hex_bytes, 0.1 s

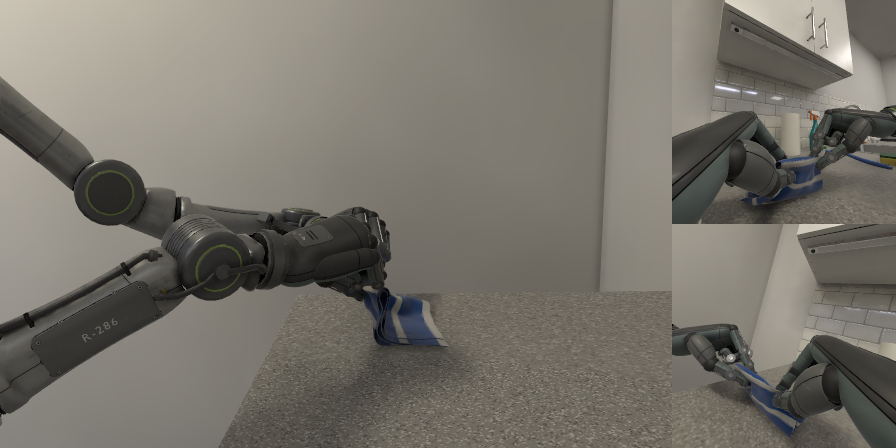R 25 233 727, 39 74 55, 79 -58 21, 0, tips 17 45 149, 20 62 150, 8 54 74, -12 51 66, -26 50 60. L 32 238 807, 20 49 -85, -70 68 23, 0, tips 18 -45 149, 20 -62 150, 7 -53 75, -12 -51 67, -26 -50 61. Camera 309, -1 20 98, 100 5 0

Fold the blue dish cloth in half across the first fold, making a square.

8037A981982A8157FEFFF8008008008008008008008008008008008008008008008048508187D37ED81AFF0800800800800800800800800800800800800800800800
